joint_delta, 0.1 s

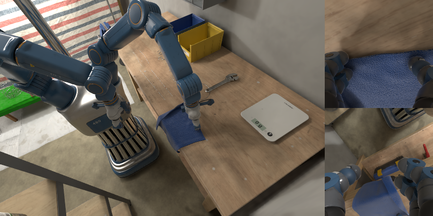R joints -38 43 5 99 -22 55 -89, 380 120 106, 0 0 -100, -84 54 0, 50, tips 0 -37 116, 16 35 118, -15 35 117. L joints 33 39 18 86 136 -55 -14, 504 405 24, 1 10 -100, 94 -34 -2, 83, tips 0 53 116, 15 -52 118, -15 -52 117. Torso joints 160. Camera 825 170 642, -58 18 -80, 47 87 -14

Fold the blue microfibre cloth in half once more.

R500501500498500501500501t500500500i500500500m500500500 L521511506474494492441499t500499500i500500500m500500500
